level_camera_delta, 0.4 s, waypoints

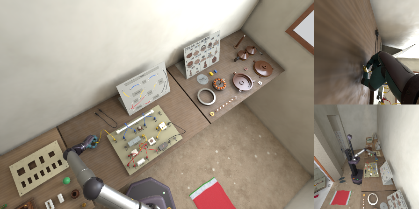R -327 1321 251, 63 78 0, 0 0 100, 3, tips 17 31 106, 19 54 108, 6 44 68, -10 41 60, -22 41 54. Base. Camera 1323, 8 91 40, 100 -9 0

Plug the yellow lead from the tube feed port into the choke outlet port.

R498502500500500528498t500501499i500499499m500500502r500500501l501500501 B500500500
